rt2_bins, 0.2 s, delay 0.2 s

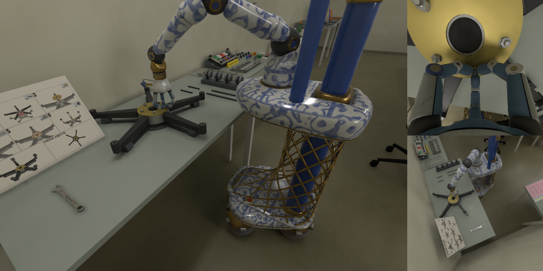R 505 297 852, 1 -1 -100, -12 -99 0, 10, tips 0 -13 132, 12 6 133, -11 7 133. Base. Camera -193 917 1296, 50 -66 -56, -81 -58 -3

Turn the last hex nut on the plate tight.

0 128 128 128 128 128 128 220 128 127 128 129 128 128 127 129 128 128 128 128
